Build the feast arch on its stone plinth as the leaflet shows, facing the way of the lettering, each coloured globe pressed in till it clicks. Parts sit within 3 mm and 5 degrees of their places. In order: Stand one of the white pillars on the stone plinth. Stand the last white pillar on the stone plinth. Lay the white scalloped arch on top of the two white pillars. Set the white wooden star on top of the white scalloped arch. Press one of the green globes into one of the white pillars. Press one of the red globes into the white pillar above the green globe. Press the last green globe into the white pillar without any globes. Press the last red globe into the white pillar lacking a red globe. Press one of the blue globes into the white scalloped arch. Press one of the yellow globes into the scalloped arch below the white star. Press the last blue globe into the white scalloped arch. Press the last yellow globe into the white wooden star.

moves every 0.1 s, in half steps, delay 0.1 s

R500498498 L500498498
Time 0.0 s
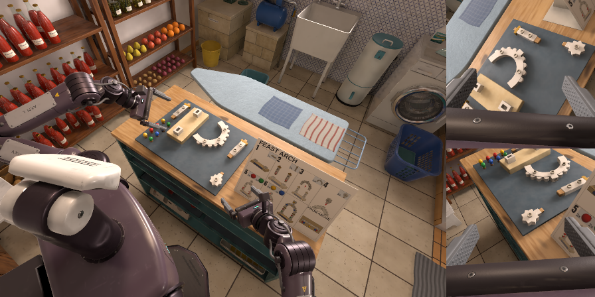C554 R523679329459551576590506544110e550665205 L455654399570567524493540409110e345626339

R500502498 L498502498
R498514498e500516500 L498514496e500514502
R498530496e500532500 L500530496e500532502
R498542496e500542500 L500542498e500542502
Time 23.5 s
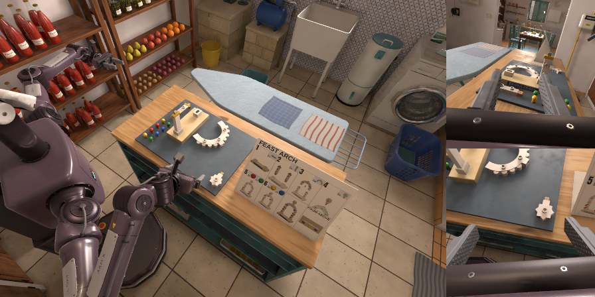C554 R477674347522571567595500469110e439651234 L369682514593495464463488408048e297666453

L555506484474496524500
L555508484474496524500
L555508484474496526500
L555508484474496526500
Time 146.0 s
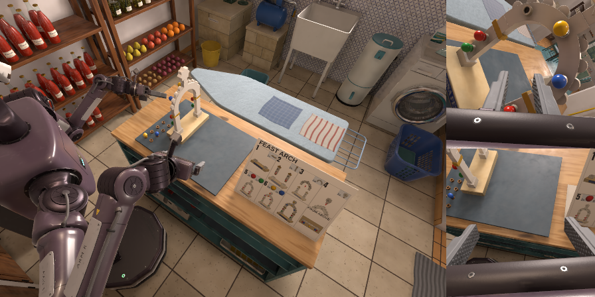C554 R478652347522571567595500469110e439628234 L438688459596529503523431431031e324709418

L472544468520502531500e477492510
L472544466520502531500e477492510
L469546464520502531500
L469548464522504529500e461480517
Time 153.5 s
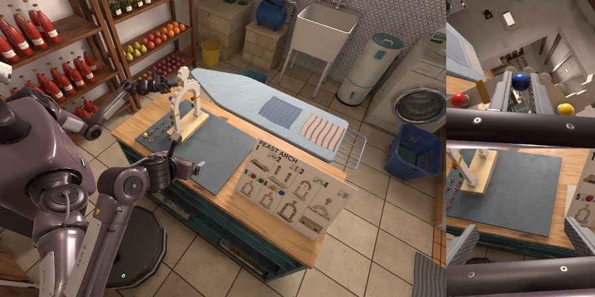C554 R478652347522571567595500469110e439628234 L459679483597474503478413456021e351709419

L531492484495500490500
L529496478500500496500
L517498485
hold
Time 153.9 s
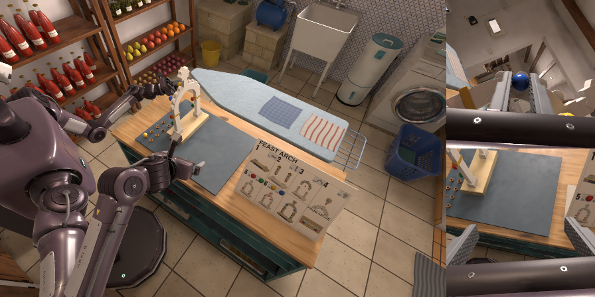C554 R478652347522571567595500469110e438628233 L466677479594467504472414458021e355709417

hold
hold
hold
L500500498
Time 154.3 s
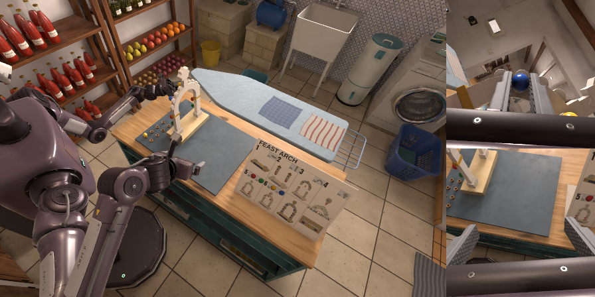C554 R478652347522571567595500469110e438628233 L466677479594468504472414458021e355709417

L502500496
L504498496
L504498496
L504498494
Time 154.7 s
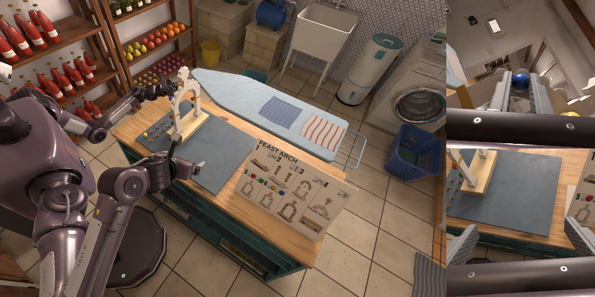C554 R478652347522571567595500469110e438628234 L468677479594468504472413458021e356709417

L506498494500500502500
L506498494502500504500
L506496494502500504500
L508496493504500506500
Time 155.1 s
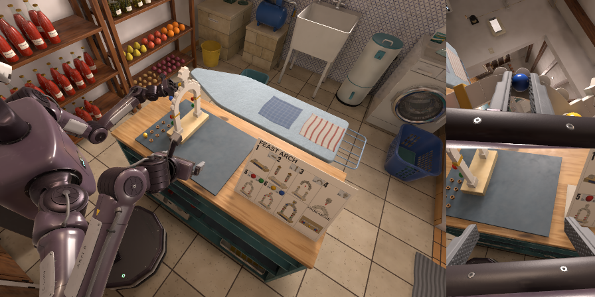C554 R478652347522571567595500469110e438628234 L469677477595469504474413458021e356708417

L507496491507500510500
L508496493507500510500
L508496493507500510500
L506498494
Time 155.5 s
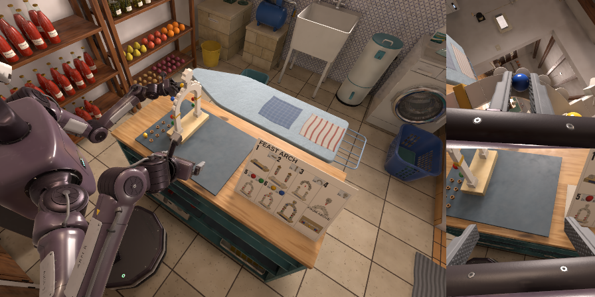C554 R478652347522571567595500469110e439628234 L472677476597475503479414454021e356708418

L504500496
hold
hold
hold
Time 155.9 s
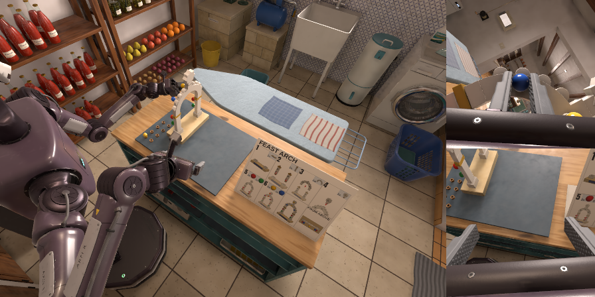C554 R478652347522571567595500469110e439628234 L472676476597477503481414453021e356708418

L494500502496500496500
L486502507493500492500
L484502507493500490500e507502491
L486502507493500490500
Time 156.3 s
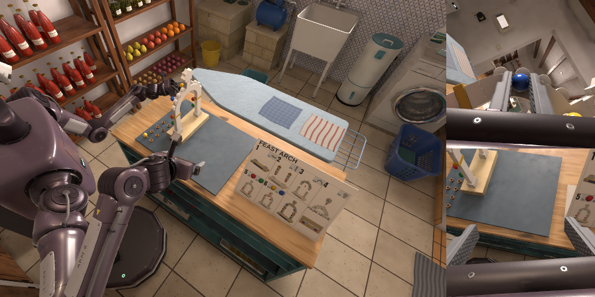C554 R478652347522571567595500469110e439629234 L471677477596473503477413456021e357708417

L486502507495500492500
L486502507495500492500
L486500507495500492500
L488500505496500494500
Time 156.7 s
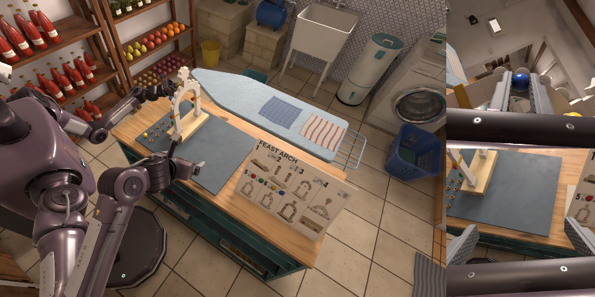C554 R478652347522571567595500469110e439629233 L468677478594467505471413459021e357709416

L492500503498500496500
hold
hold
L500498498502500502500
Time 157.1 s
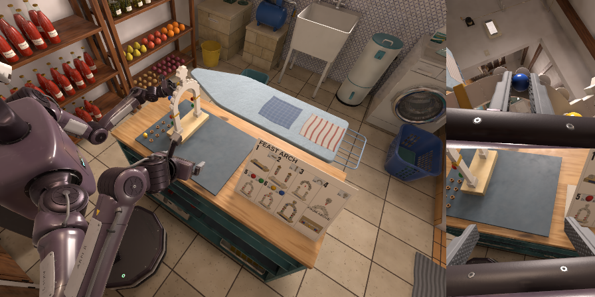C554 R478652347522571567595500469110e439628233 L468678479594465505470413460021e357709416

L502498498502500504500
L502498498502500504500
L500498498502500504515
L498498498502500502510
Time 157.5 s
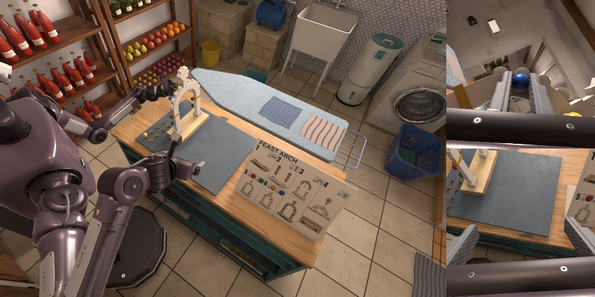C554 R478652347522571567595500469110e439629234 L469677478595468504472413458021e357709416

hold
hold
hold
hold
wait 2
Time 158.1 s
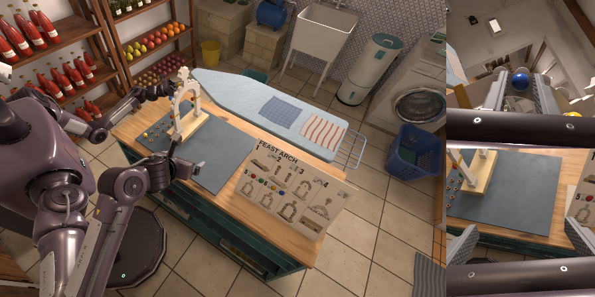C554 R478652347522571567595500469110e439629233 L469677478595468504473413458031e357709416

L477500512
L457502523502502504500
L451506515509502511500
L454512501517504519500
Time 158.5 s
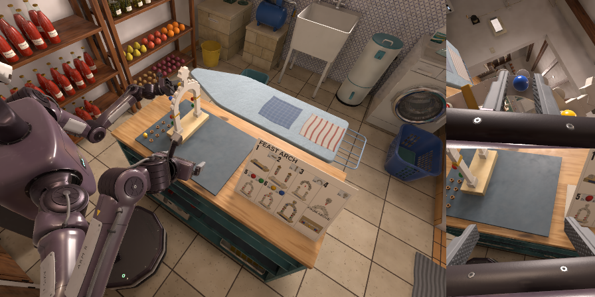C554 R478652347522571567595500469110e438628233 L462678481596472503476414456031e351709419

L457520491522506525500
L459522483522506527500e457494523
L456526477524508528500e455496517
L452528471526508526500
